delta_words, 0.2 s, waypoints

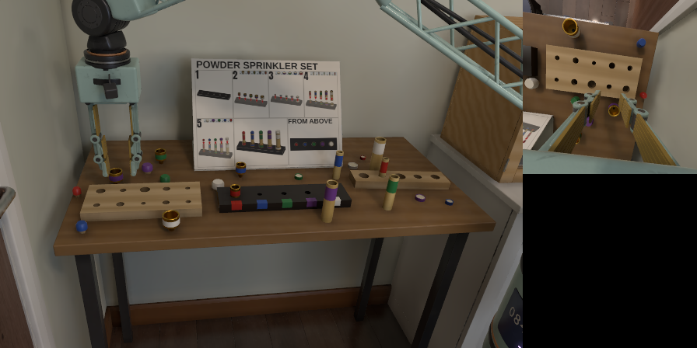R -301 488 891, 0 100 0, -99 0 -17, 49. Base. Camera 1368, 3 48 87, 100 -6 0

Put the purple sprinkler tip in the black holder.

R left 26 down 2 away 38 ccw 1 B500500500
